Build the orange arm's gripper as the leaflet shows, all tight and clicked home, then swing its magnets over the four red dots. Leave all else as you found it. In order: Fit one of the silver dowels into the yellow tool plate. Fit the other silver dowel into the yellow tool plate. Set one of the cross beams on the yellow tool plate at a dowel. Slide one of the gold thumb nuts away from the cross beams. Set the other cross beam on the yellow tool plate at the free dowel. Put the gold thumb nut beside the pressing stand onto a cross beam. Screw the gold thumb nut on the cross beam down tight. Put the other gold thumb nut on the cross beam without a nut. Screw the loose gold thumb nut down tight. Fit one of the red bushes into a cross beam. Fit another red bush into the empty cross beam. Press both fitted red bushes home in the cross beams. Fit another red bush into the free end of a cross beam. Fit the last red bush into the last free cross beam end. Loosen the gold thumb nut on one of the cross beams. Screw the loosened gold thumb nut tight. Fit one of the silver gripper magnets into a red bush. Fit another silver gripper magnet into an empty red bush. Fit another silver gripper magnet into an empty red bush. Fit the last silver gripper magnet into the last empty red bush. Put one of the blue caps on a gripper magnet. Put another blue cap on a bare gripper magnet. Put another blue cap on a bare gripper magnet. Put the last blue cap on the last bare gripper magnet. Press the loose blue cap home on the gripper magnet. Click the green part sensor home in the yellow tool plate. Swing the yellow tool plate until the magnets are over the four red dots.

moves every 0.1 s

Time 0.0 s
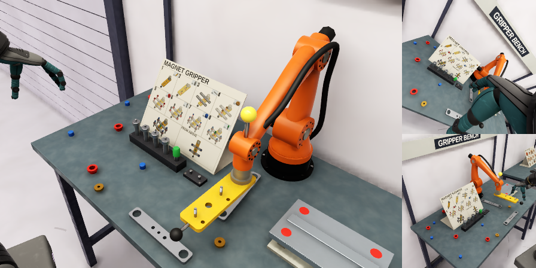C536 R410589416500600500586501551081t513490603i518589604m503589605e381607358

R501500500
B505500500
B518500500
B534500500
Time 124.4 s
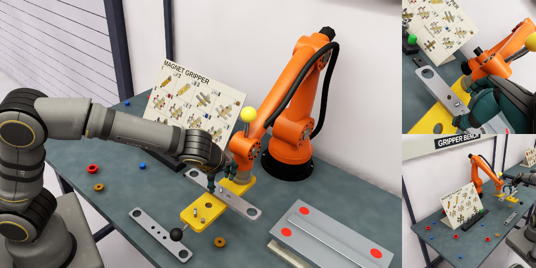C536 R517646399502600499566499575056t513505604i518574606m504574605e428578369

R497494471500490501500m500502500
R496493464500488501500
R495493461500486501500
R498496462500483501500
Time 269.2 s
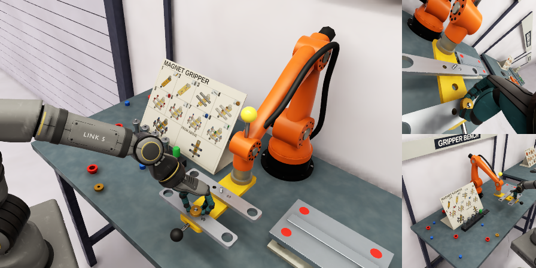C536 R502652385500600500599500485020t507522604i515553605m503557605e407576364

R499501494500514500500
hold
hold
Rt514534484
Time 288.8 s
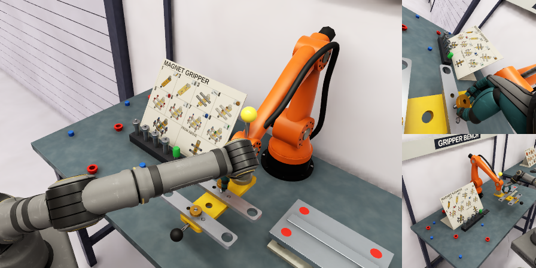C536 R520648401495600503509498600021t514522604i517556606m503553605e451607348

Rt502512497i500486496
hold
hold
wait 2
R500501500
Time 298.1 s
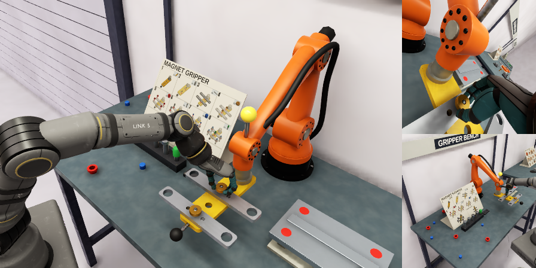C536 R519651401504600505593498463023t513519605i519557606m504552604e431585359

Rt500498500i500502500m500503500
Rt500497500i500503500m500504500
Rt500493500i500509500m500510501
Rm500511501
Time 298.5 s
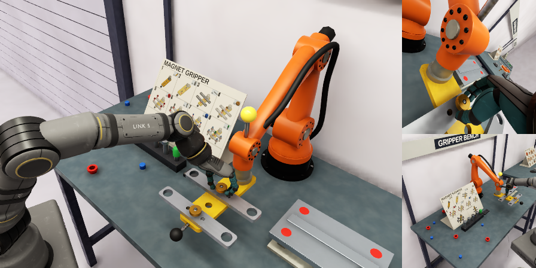C536 R519651401504600505593498463034t512515605i519562606m504559605e431585359

Rt500496500m500509501
hold
Ri499501499m500502500
hold
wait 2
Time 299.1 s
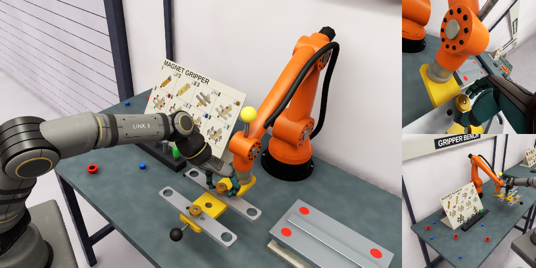C536 R519651401504600505593498463042t512512605i518567605m504566605e431585359

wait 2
R501498500
R500496500
R500492500499500501500e502501496
R500487499498499502500
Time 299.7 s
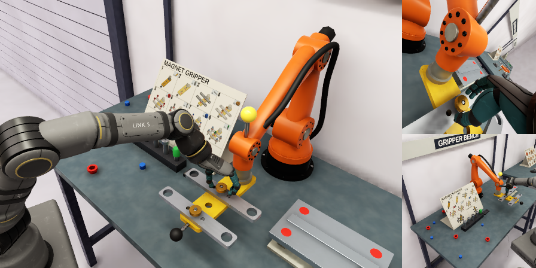C536 R519650401504600504593498463042t512512605i518567605m504566605e431585359

R500485497497498503500
R500486497497498503500
R499489497497498502500
R499492498498498502500
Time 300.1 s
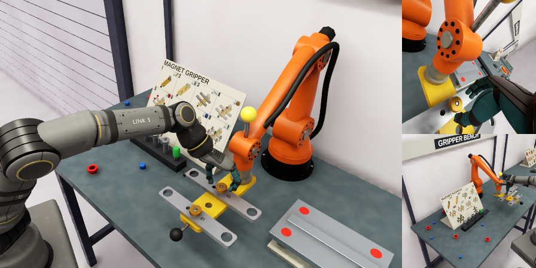C536 R518646400501600501594500465042t512512605i518567605m504566605e432585358

R499495498
hold
hold
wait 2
Rt513506500i501509500m500504501
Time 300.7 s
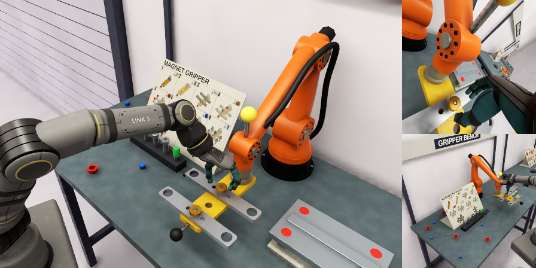C536 R518645400500600500594500466042t512512605i518567605m504566605e431585357

Rt536524494i502525496m499517502
Rt545543481i504544485m499537498
Rt533557467i504541480m500552485
Rt506556461i503529481
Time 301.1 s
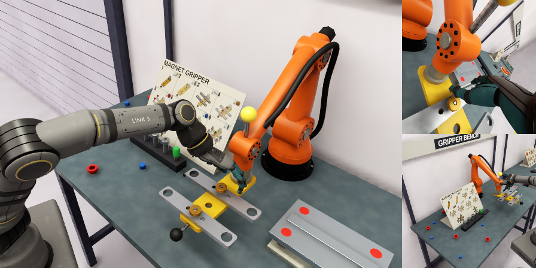C536 R518645400500600500594500466044t552538597i520599599m503591607e431585357

Rt489540472i502514488m501523486
Rt492517487i500504496m500509493
Rt496503499i497494506m500499500
Rt497488509i492468521m499470514
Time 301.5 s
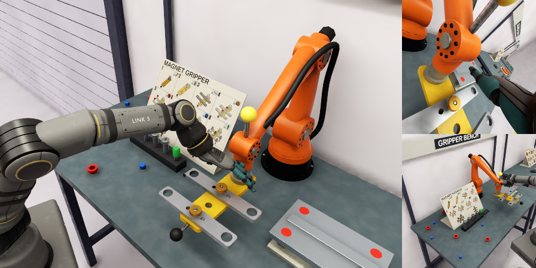C536 R518645400500600500594500466024t553584564i522617585m504624591e431585357

Rt488476512i492441523m500428504
Rt478466507i496430513m501420475
Rt472464496i499450503m502443461
Rt479473493i501473497
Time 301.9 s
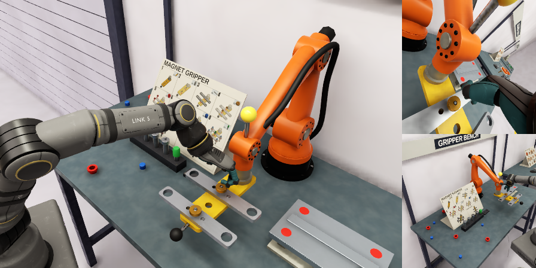C536 R518645400500600500594500466000t532554574i514550607m504541578e431585357

Rt487485495i500493499
Rt494495497m500499494
Rt497498498i500498499m500500496
R500501499i500497499
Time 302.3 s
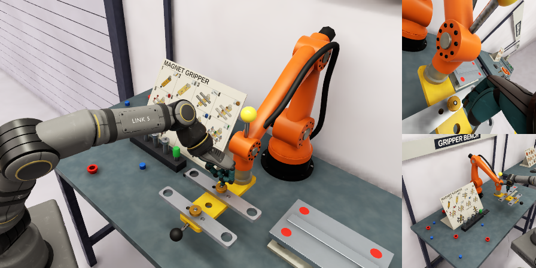C536 R518645400500600500594500466000t519539568i514543605m505537563e431585357

R500502499t499498499
R499504499t499499500
R499506499
R499508499
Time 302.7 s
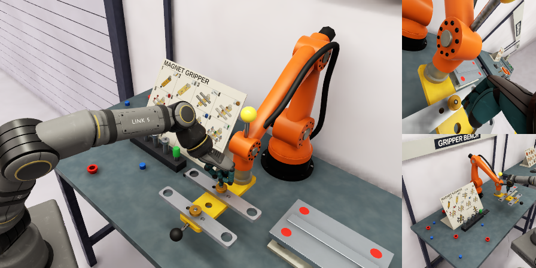C536 R518646399500600500594500466000t518537567i515539604m505537562e431585357

R499508499
R499506500
R500504500
R500503501
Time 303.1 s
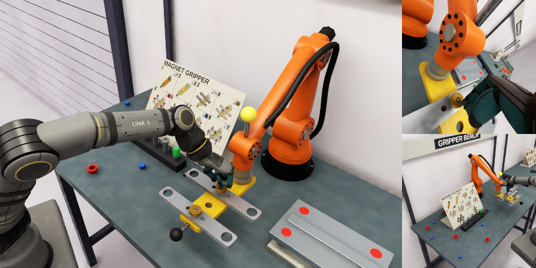C536 R518648399500600500594500466000t518537567i515539604m505537562e431585357

hold
R500502500
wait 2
R497501501
R494501503i500502501
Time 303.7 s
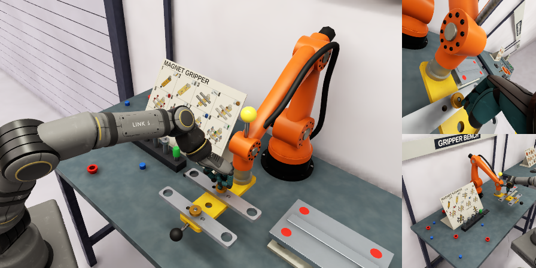C536 R518648399500600500594500466000t518537567i515539604m505537562e431585357

R492500505
R493500508
R496501510i500498499
R499501511i500498499
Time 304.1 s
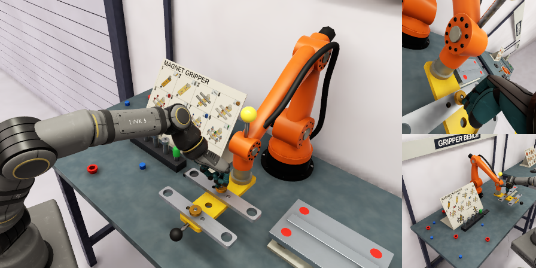C536 R515648401500600500594500466000t518537567i514542605m505537562e430585358

R502501510
R505502509i500501501
R509502506
R511502503e514510499
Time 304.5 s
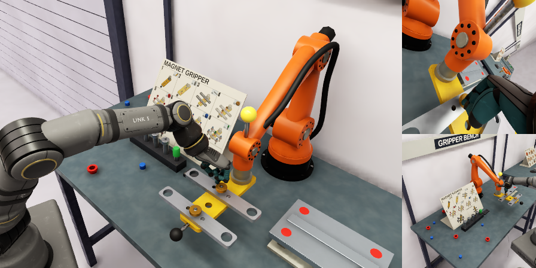C536 R516648404500600500594500466000t518537567i515540604m505537562e433586359

R513501500i500501500
R512501497i500501500
R511501494e508506495
R508500491i499503502
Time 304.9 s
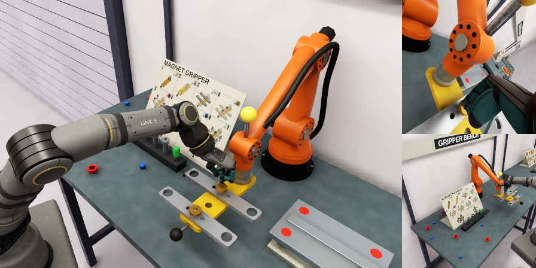C536 R520649404499600500594501466000t518537567i515537603m505537562e436589358

R505501489i499504502
R501502489i499504502
R497502490i499503501
R494502490i499503501
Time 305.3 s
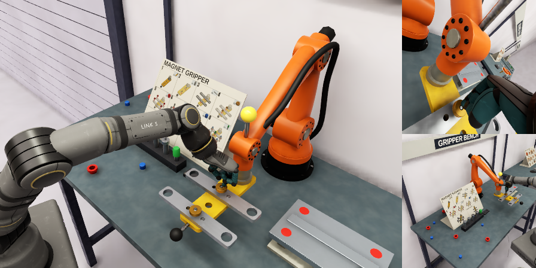C536 R521649401500600500594500467000t518537567i515538604m505537562e436589356

R491502492i499503501
R490502495i499502501
R492502498i499503501
hold
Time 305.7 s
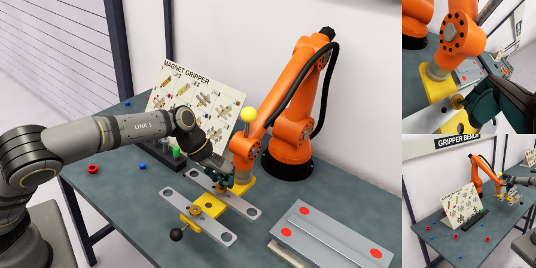C536 R518648399500600500594500467000t518537567i514540605m505537562e433587355

hold
hold
hold
R499499498
R499496498i500499499
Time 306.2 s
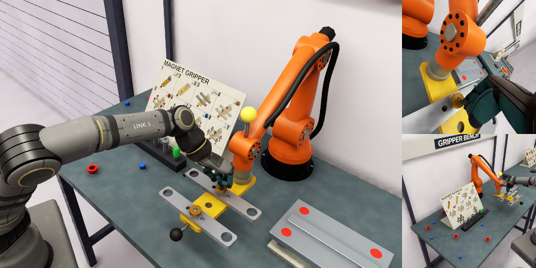C536 R518648399500600500594500467000t518537567i514542605m505537562e433586355

R499493499
R500491500i500499500
R500493501
hold
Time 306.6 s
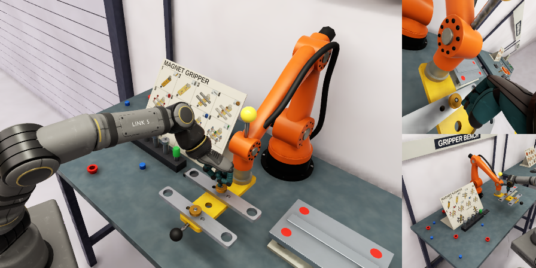C536 R517646399500600500594500466000t518537567i514540605m505537562e432586355

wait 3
Ri501503501
hold
Ri501503501
Ri501508502
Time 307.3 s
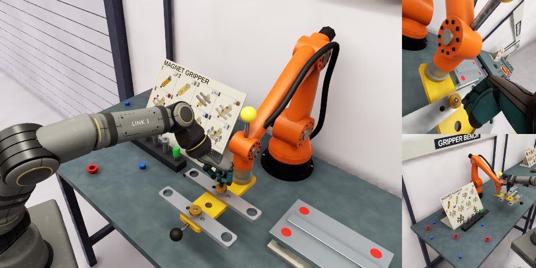C536 R517646399500600500594500466000t518537567i515543605m505537562e432586355

hold
Ri501508502
Ri501508501
Ri501508501
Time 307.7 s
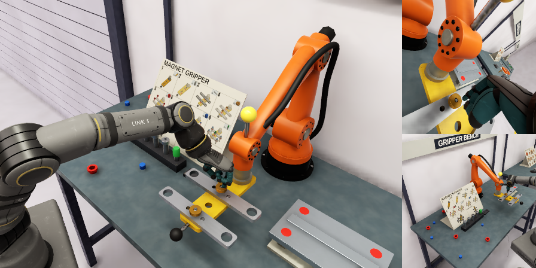C536 R517646399500600500594500466000t518537567i517553608m505537562e432586355

hold
Ri500504501
hold
Ri500505500
Ri500507500
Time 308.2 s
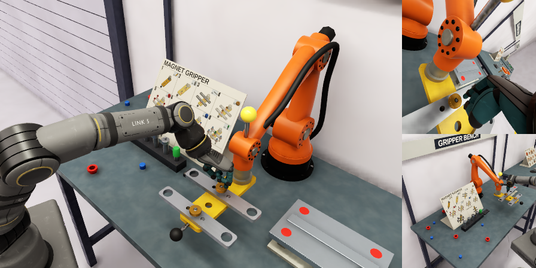C536 R517646399500600500594500466000t518537567i517557608m505537562e432586355

Ri500508500
R500500501i500508500
R499500503i500508500
R498500505i500508500
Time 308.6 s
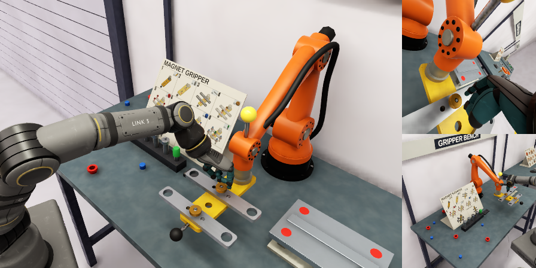C536 R517646400500600500594500466002t518537567i517566608m505537562e432586355

R496500508i500508500
R494500510i500508499
R493500512i500507499
R493500513
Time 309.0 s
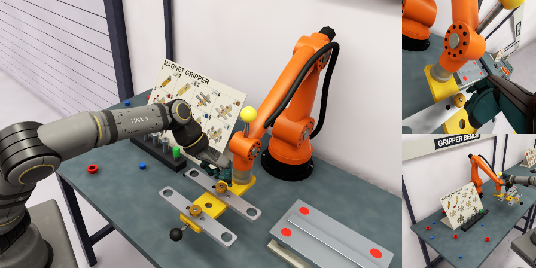C536 R516646402500600500594500466005t518537567i517574608m505537562e432586356

R494502513
R495505510i501505499
R497511506i501505499
R498513502i501505499
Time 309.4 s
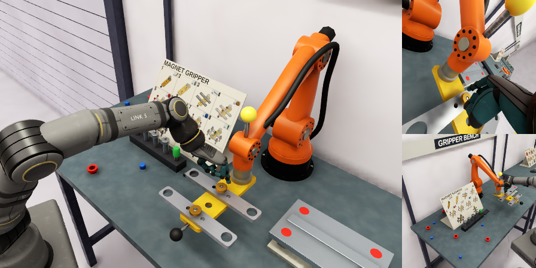C536 R513647406500600500594500466009t518537567i517581607m505537562e432586357

R499512500i500505499
R499509499i500505498
R498505499i500505498
hold
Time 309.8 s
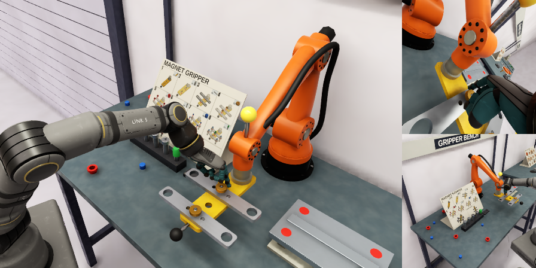C536 R513651406500600500594500466011t518537567i518584606m505537562e433586357

R499500499i500504499
hold
hold
Ri500504499
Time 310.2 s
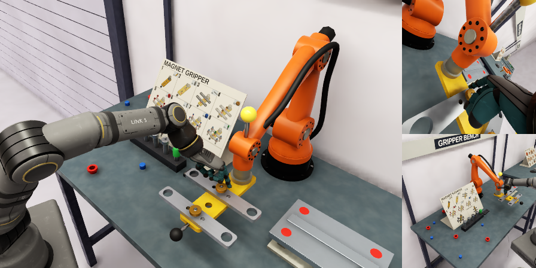C536 R512651406500600500594500466013t518537567i518588604m505537562e433586357

Ri500502499
hold
Ri500501500
hold
hold
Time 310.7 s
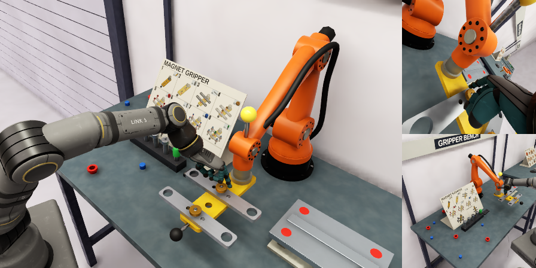C536 R512651406500600500594500466013t518537567i518589604m505537562e433586357

R500500500
R500500499
R500500496
R499500492
R498500489
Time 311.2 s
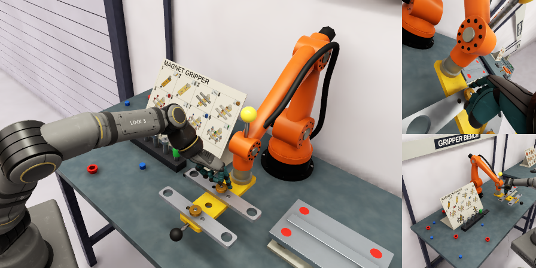C536 R512651405500600500594500466013t518537567i518589604m505537562e432586357

R496500488
R494500489
R491500491
R489499494
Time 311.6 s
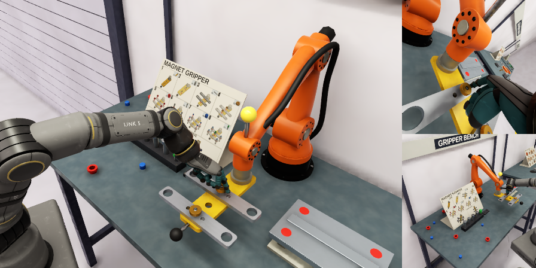C536 R511651401500600500594500466014t518537567i518590604m505537562e429584355

R488499496i500497501
R488499499
R488500502
R487501505
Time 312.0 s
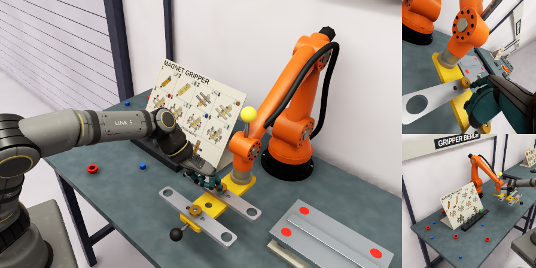C536 R506651400500600500594500466013t518537567i517589604m505537562e425582355

R488501508i502497501
R490501510i503497501
R493501513i504497501
R497501514i504497501
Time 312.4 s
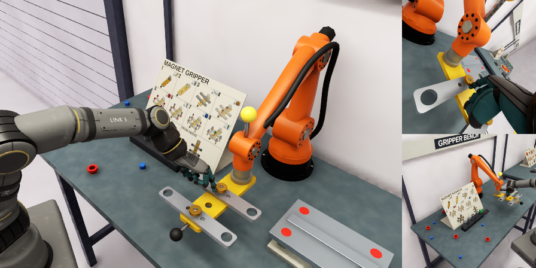C536 R502651403500600500594500466012t518537567i517586605m505537562e423581356

R500501514i504497501
R504501512i501497501
R506500511i498500500
R508500511i497502500
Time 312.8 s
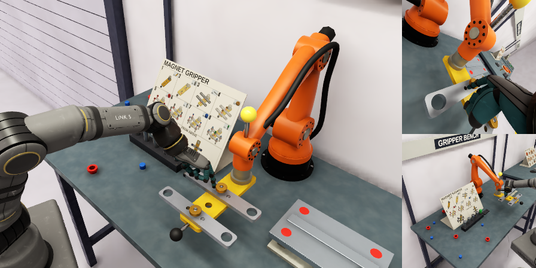C536 R503651408499600500594501466011t518537567i519584606m505537562e426582357

R510500509i498503499
R511500506i499503499
R512500504i500503499
R513500501
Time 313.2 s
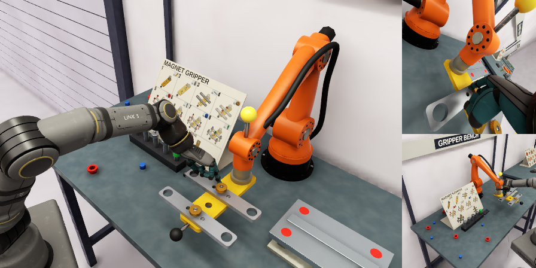C536 R507652410499600500594501466012t518537567i518587605m505537562e430585358

R513500498
R513499494
R512499492
R510499490
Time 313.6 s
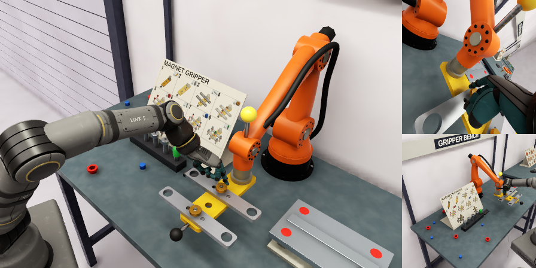C536 R511651408499600500594501466013t518537567i518589604m505537562e433586358

R507500489
R505499491
hold
hold
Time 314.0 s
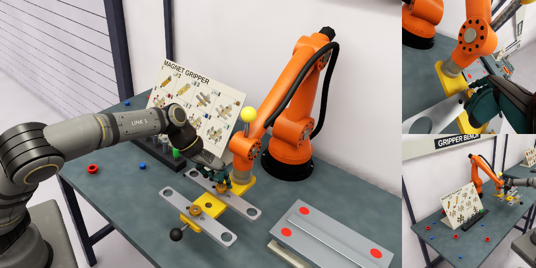C536 R513651406500600500594500466013t518537567i518589604m505537562e433587357

R500500500
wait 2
R501498500
R502495501
R502491501
R501488501e496497504
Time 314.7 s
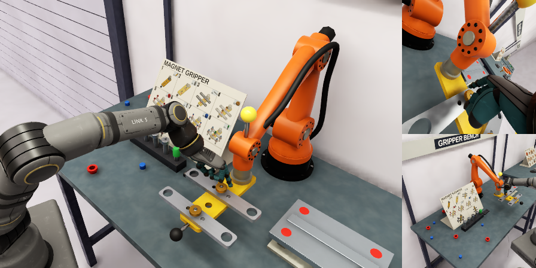C536 R513650406500600500594500466013t518537567i518589604m505537562e433587357

R502486499
R503487496
R507490493
R510494490
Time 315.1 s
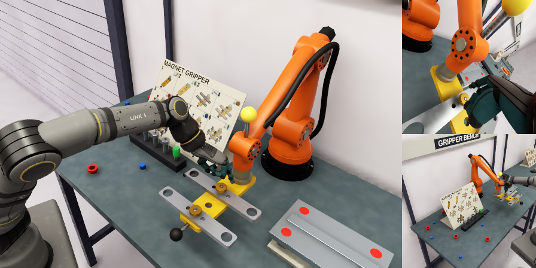C536 R514646405500600500594500466013t518537567i518589604m505537562e432586357

R512497490
R511499490
R509500493
R506500495
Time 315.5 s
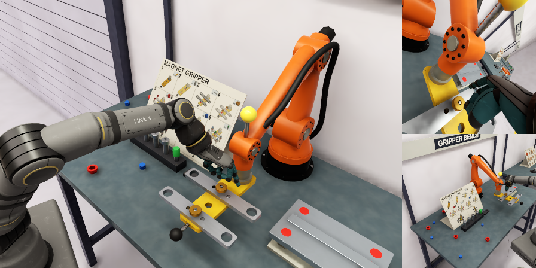C536 R518645402499600500594501466013t518537567i518589604m505537562e433587356

hold
hold
R501500500
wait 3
Rt500500502m500500501
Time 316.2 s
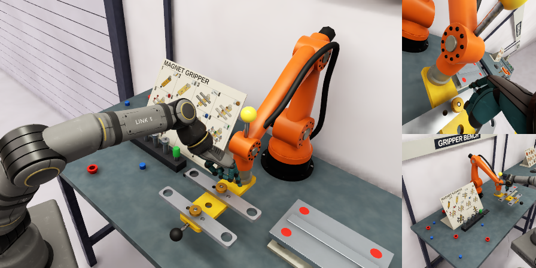C536 R518645402500600500594500466013t518537567i518589604m505537562e434587356

Rt499498515m500501510
Rt497484532m499509527
Rt496464535m498532540
Rt496455523m499550533
